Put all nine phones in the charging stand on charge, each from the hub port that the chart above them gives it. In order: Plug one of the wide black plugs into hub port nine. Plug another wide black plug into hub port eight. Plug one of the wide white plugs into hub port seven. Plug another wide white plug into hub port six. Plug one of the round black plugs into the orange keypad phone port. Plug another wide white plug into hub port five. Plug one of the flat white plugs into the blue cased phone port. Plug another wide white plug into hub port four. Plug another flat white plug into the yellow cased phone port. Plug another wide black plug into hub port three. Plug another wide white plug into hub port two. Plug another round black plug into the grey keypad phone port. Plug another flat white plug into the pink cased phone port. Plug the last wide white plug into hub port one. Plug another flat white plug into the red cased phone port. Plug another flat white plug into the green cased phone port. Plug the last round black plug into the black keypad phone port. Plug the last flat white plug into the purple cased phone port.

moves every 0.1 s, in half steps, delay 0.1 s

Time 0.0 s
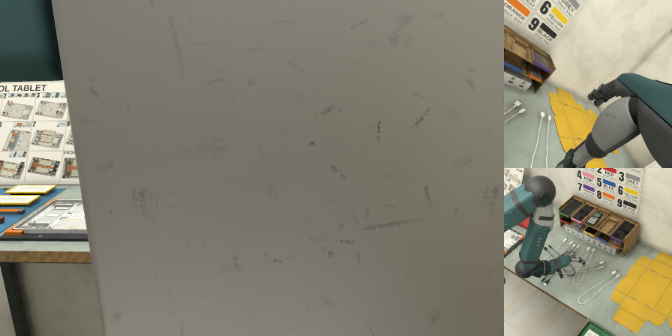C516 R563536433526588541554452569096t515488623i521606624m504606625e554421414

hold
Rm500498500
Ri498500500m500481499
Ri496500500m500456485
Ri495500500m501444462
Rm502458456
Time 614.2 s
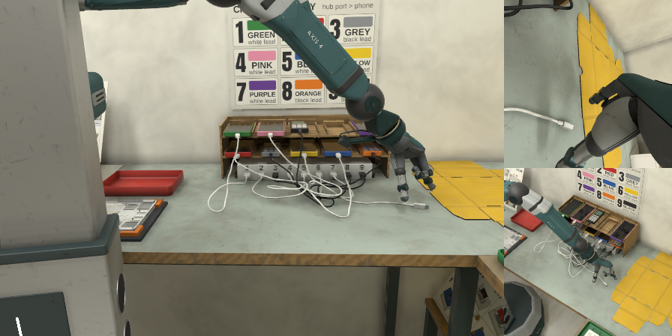C516 R589576466525591468578500563068t516490624i516601625m506543574e489470449

Rt500508501i500493500
Rt500516500i500489500
Rt500516499
Rt500512494i500490491
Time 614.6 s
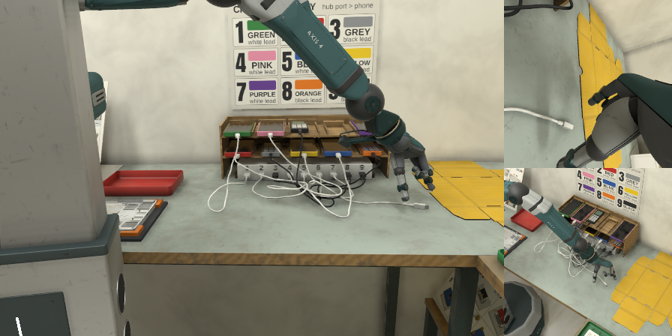C516 R589576466525591468578500563058t515496624i516594626m506543574e489470449

Rt500512486i500488483
Rt500510485i500489484
Rt501511488i501491490
Rt501512494i501490497
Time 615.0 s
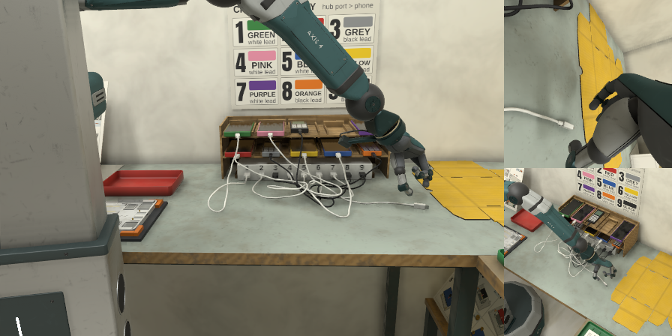C516 R589576466525591468578500563033t516513612i516579611m506543574e489470449

Ri501491499
Rt501507500i501497500
Rt501504499i501496498m500500498
Rt501500500i500495500m499500500
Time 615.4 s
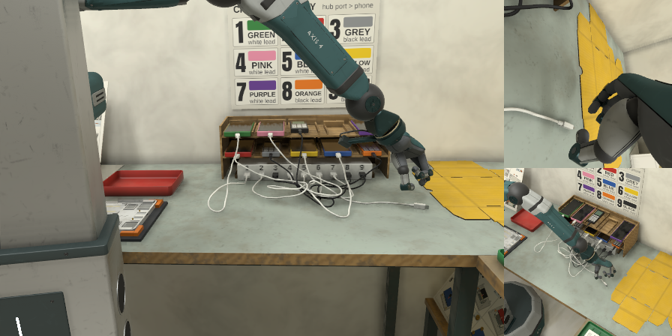C516 R589576466525591468578500563018t517524606i517569608m506543574e489470449

Rt500500499i501495499
Rt500507497i502489496m500500498
Rt500504500i500499500m500500501
Rt500504499i500496499m501500500
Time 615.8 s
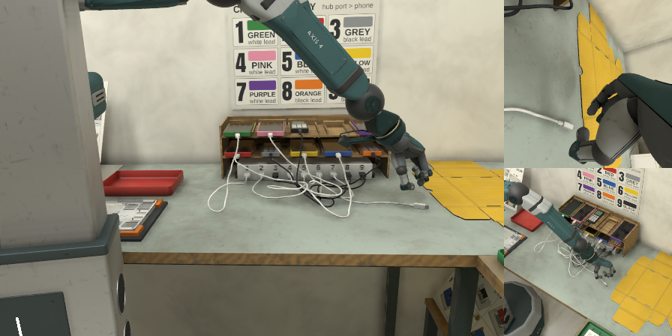C516 R589576466525591468578500563011t517527606i518563606m506543573e489470449

Rt500498502i499504503m500500501
Rt500499501m500500501
R501504499
R505522494
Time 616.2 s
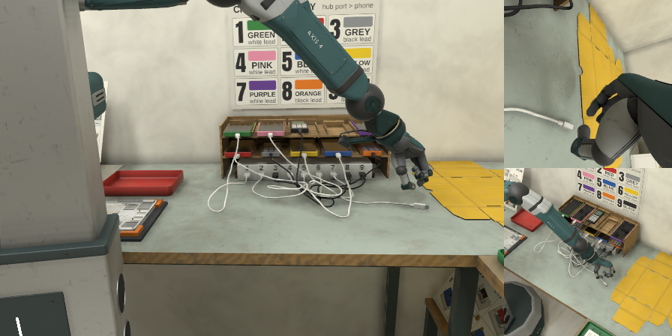C516 R589576466525591468578500563009t517529606i518563608m506543574e489470449

R507536493500502500500
R505542494
R504538496
R501532496
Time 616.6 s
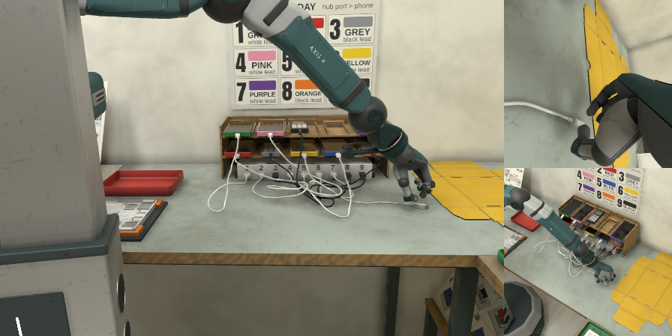C516 R590584465525592468578501562009t517530606i518564608m506543574e490477449

R501522499
R500512500
hold
hold
